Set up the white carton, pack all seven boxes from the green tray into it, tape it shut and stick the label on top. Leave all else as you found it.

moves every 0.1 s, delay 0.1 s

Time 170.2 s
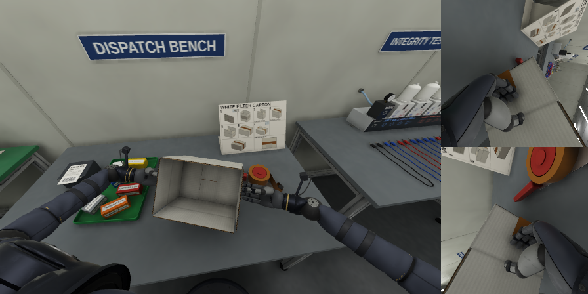C542 R523624329404472505481576562032t515523625i521570625m504570626r488570622l472572610e617600246 L444624345590472467458424451032t515476624i521430626m504429625r488430622l473427610e376596272 E516542

R492503501482500503500i500505501m500508503 L507505499483500504500
R492505501482500503500 L507506499483500504500
R493506502482500503500 L507507500483500504500
R492507502482500503500e497496512 L507509500482500504500i500497501m501492503
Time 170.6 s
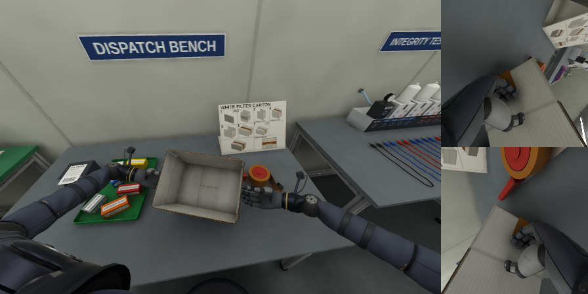C542 R523628330405472514480590539032t515523625i521571626m504570626r488570622l472572610e618594251 L445627346593472476466410471032t515476624i521429626m504429626r488430622l473427610e375592275 E516542

R492509502482500503500e495498512 L507510500482500505500
R492510501482500503500e494497513 L507511500483500505500
R492510502482500503500 L508512500483500504500
R492512502483499502500i499504500 L508514500484501503500
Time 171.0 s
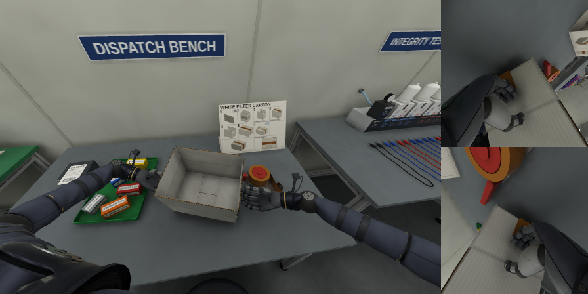C542 R523633332406475523478597514032t515523625i521571626m504570626r488570622l472572610e617592256 L445633347596476484475403496032t515476624i521429626m504429626r488430622l473427610e377592279 E516542

R492513501490499502500i499503500 L508514500490501502500i500498500m500493502
R492513500m500507502 L507514499
R492510499 L507511497i500499500
R493507498i500502500m501507502 L506508497499500498500
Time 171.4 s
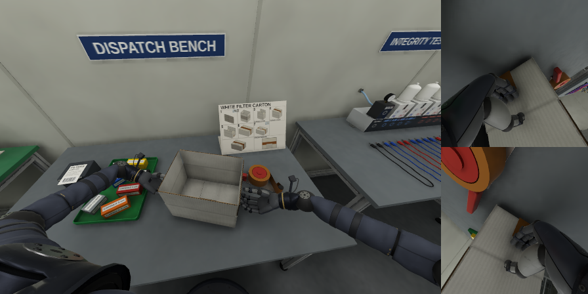C542 R523639332406477524478597505032t515523625i520572625m504570625r488570622l472572610e615594257 L446639348596478486478403504032t515476624i521429626m504429626r488430622l473427610e380595281 E516542

R499503498i500501501 L499504499m500494502
R507500497e502507491 L491501502i499499500
R519501495i500499500e506505485 L480500504i500501500
R526500494i500497499m500497499 L474499505m500503499
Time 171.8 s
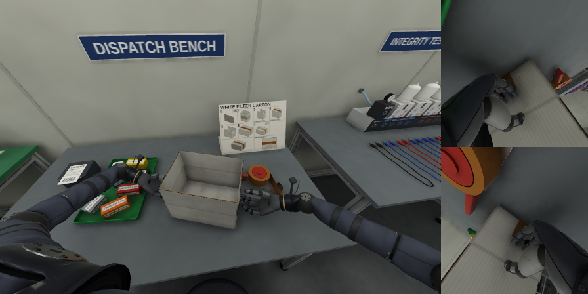C542 R527640331406476524477597505036t515523625i521573626m505577627r488570622l472572610e616596254 L441640348596476486477403505035t515476624i521428626m504423627r488430622l473427610e380596282 E516542

R518500496m499494498 L483499503m500506498
R506500499 L495500501i500501500
Rm500497499 Lm500503499
hold
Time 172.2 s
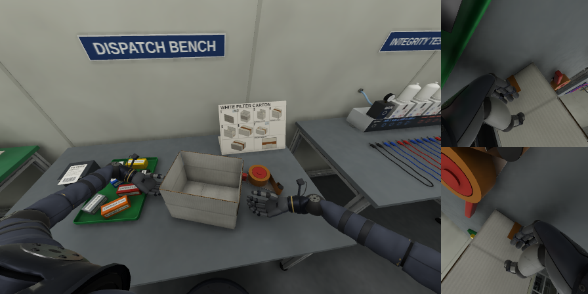C542 R532640330406476524476597505032t515523625i521570625m504571625r488570622l472572610e618596251 L437640349596476486476403505031t515476624i521430626m504429626r488430622l473427610e380595282 E516542

R502499499500499499500m500499500 L500499500501501500500
R510492494504496496500 L500493502507505502500
R518485490509492492500 L501488503512509504500
R521482489511490490500 L501485503514510505500
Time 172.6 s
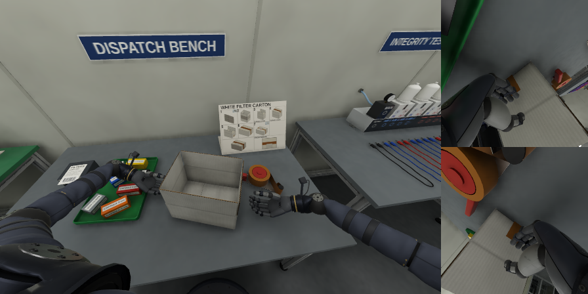C542 R536637327403481517482598510032t515523625i521570625m504570625r488570622l472572610e621592249 L437638350595480477479402497031t515476624i521430626m504430625r488430622l473427610e381594284 E516542

R521482488510490489500 L501484503515510505500
R521482488510490489500 L501483504515511504500
R521481488511490490500 L501484503514511504500
R521481488511489490500 L501485503514511505500
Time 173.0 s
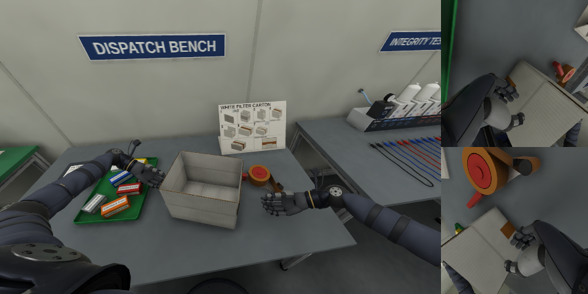C542 R545630321400496500496597524032t515523625i521570625m504570625r488570622l472572610e627582245 L437631350591494458484404478031t515476624i521430626m504430625r488430622l473427610e380591287 E516542

R521481488511489490500 L502484503515511505500
R520481488510490490500 L502484503515510504500
R520482488510490489500 L501484502514510504500
R520482488511490489500 L502484502514511505500
